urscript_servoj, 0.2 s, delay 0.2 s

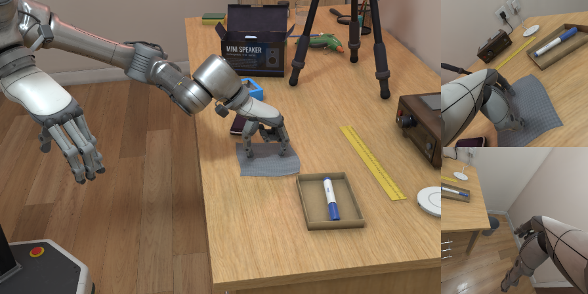R joints 108 37 -82 95 -105 79 -96, 595 53 247, 0 0 -100, 100 0 0, 104, tips 9 -10 133, 25 112 135, 7 113 135, -11 113 131. L joints 24 54 -22 100 25 -86 70, 649 518 19, 1 0 -100, -72 -69 -1, 37, tips 13 -14 134, 16 -87 135, 7 -47 80, -11 -43 71. Torso joints 605. Camera 1196 -265 656, -56 63 -54, 77 63 -6
servoj([1.8842, 0.6399, -1.4390, 1.6645, -1.8389, 1.3802, -1.6669]) # right
rq_move(0) # right
set_thumb([0.009, -0.010, 0.133]) # right
set_index([0.025, 0.112, 0.135]) # right
set_middle([0.007, 0.113, 0.135]) # right
set_ring([-0.011, 0.113, 0.131]) # right
servoj([0.4183, 0.9497, -0.3782, 1.7382, 0.4282, -1.5056, 1.2145]) # left
rq_move(165) # left
set_thumb([0.013, -0.014, 0.134]) # left
set_index([0.016, -0.087, 0.135]) # left
set_middle([0.007, -0.047, 0.080]) # left
set_ring([-0.011, -0.043, 0.071]) # left
set_torso([0.605])

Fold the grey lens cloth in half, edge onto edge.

servoj([0.4175, 0.9467, -0.3804, 1.7332, 0.4247, -1.5006, 1.2147]) # left
rq_move(171) # left
set_index([0.016, -0.085, 0.135]) # left
